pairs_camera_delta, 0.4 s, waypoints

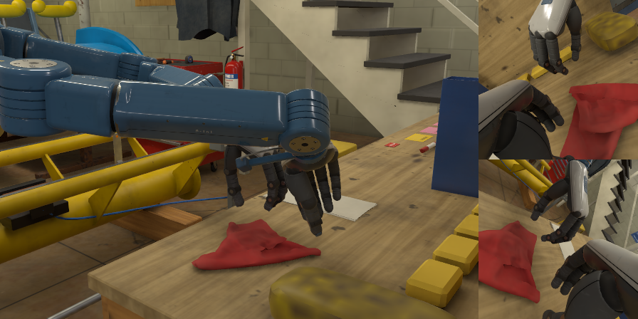R 146 117 989, 28 88 37, -4 -38 93, 40, tips 22 36 176, 30 97 178, 5 97 178, -17 98 173, -39 101 155. L 35 95 1164, 7 97 22, -89 -4 46, 56, tips 21 -28 177, 30 -105 178, 6 -105 178, -17 -106 173, -40 -109 155. Camera 1345, -1 -96 -28

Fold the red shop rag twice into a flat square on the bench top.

R: position x=+0 y=+3 z=+6 rotation rx=-1.9 ry=-3.7 rz=-2.1 grip=+1 thumb thumb_x=+0 thumb_y=-1 thumb_z=+0 index index_x=+0 index_y=+0 index_z=+0 middle middle_x=+0 middle_y=+0 middle_z=+0 ring ring_x=+0 ring_y=-1 ring_z=+0 little little_x=+0 little_y=+0 little_z=+0 | L: position x=+3 y=+7 z=+1 rotation rx=+1.9 ry=-2.8 rz=+1.4 grip=-1 thumb thumb_x=+0 thumb_y=+0 thumb_z=+0 index index_x=+0 index_y=+0 index_z=+0 ring ring_x=+0 ring_y=+0 ring_z=+0 little little_x=+0 little_y=+0 little_z=+0
